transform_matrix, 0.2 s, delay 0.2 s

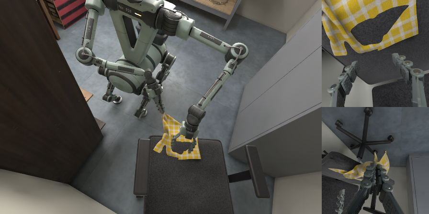R 323 342 495, 30 62 -72, -90 44 0, 2. L 511 541 553, 41 11 -91, -25 97 0, 80. Camera 821 443 1373, -50 -11 -86, -44 89 14
right matrix: -0.314 -0.900 0.302 0.323 -0.650 0.436 0.623 0.342 -0.692 0.000 -0.722 0.495; gripper: 0.002
left matrix: -0.877 -0.252 0.408 0.511 -0.228 0.968 0.109 0.541 -0.422 0.002 -0.906 0.553; gripper: 0.080

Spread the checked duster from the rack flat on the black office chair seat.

right gripper: 0.000
left matrix: -0.885 -0.141 0.443 0.519 -0.127 0.990 0.062 0.520 -0.447 -0.001 -0.894 0.546; gripper: 0.040
